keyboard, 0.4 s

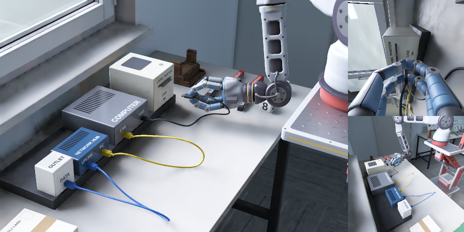R 81 834 1537, -97 13 18, 13 99 -1, 0, tips 18 -3 145, 18 5 146, -18 8 145, -18 -9 145. Base. Camera 1661, 1 51 86, 100 -2 0

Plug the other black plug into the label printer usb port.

> a4 f15 w6 k2 e2
